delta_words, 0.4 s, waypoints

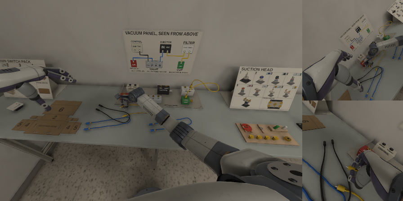R -204 583 496, -33 93 -17, -44 0 90, 1, tips 17 34 106, 19 56 108, 7 45 62, -10 44 55, -22 42 51. L -309 238 266, 16 94 31, -42 34 -84, 96, tips 15 12 123, 21 -106 124, 4 -106 125, -13 -107 122, -28 -104 102. Base. Head -13 46. Camera 615, 0 72 70, 100 0 0

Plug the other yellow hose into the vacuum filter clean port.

R right 44 up 65 near 24 tipaway 5 tipright 10 close 1t503516491i503486491m500500501r500500500l500500500 L right 0 B500500500 E500500
